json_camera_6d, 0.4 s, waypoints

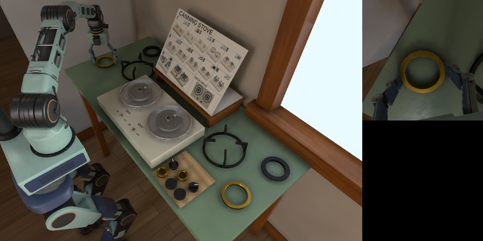R -427 -336 1463, 0 66 75, 100 2 -2, 103. Base. Camera 895, 1 -66 -75
{"arm": {"position": [-0.427, -0.336, 1.463], "rotation": [0.029, -0.750, 0.660, 1.000, 0.024, -0.017], "gripper": 0.103}, "base": [0.000, 0.000, 0.000]}

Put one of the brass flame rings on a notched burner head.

{"arm": {"position": [-0.422, -0.358, 1.430], "rotation": [0.056, -0.748, 0.661, 0.998, 0.045, -0.033], "gripper": 0.093}, "base": [0.000, 0.000, 0.000]}
